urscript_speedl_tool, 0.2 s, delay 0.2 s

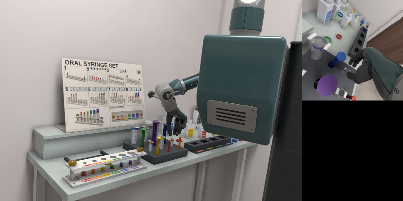R 134 314 1148, -1 100 -1, 74 1 67, 21, tips 15 29 124, 24 65 125, 6 65 125, -10 40 66, -21 39 60. Base. Camera 411, 1 15 99, 100 -10 0

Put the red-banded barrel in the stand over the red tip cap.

speedl(in_tool([-0.001, 0.005, 0.079, 0.00, 0.00, 0.00]), a=5)
rq_move(200)
set_thumb([0.000, 0.000, 0.000])
set_index([0.000, 0.000, 0.000])
set_middle([0.000, 0.000, 0.000])
set_ring([0.000, 0.000, 0.000])
set_little([0.000, 0.000, 0.000])
set_base([0.000, 0.000, 0.00])
